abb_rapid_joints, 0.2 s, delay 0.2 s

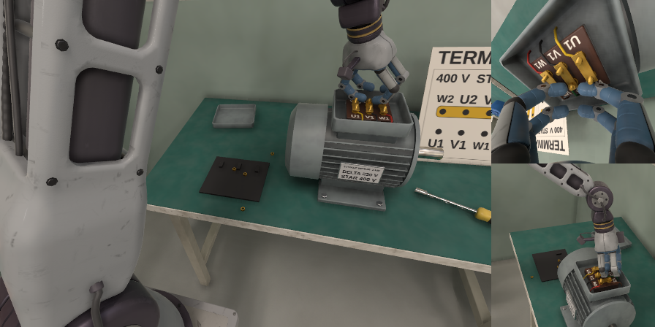R joints 27 24 95 -19 44 -75, 852 -337 230, 17 -34 -93, 52 83 -21, 13, tips 19 -15 131, 18 14 130, -18 14 130, -18 -14 130. Torso joints 305. Base. Camera 275 -215 535, 70 23 -68, 25 -96 -7
MoveAbsJ [26.9,24.5,95.4,-19.2,43.7,-74.6], vmax, fine, tool0;
g_MoveTo 13.3;
Set_thumb [18.8,-14.9,130.8];
Set_index [18.4,14.5,130.4];
Set_middle [-18.4,14.1,130.2];
Set_ring [-18.4,-14.4,130.2];
Set_torso [305.2];
Set_base [0.0,0.0,0.0];

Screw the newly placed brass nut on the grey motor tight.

MoveAbsJ [26.9,24.5,95.4,-19.3,43.7,-74.6], vmax, fine, tool0;
g_MoveTo 2.6;
Set_thumb [18.8,-10.3,130.4];
Set_index [18.4,9.5,130.4];
Set_middle [-18.4,7.8,130.2];
Set_ring [-18.4,-8.0,130.3];
Set_base [0.1,0.0,0.0];
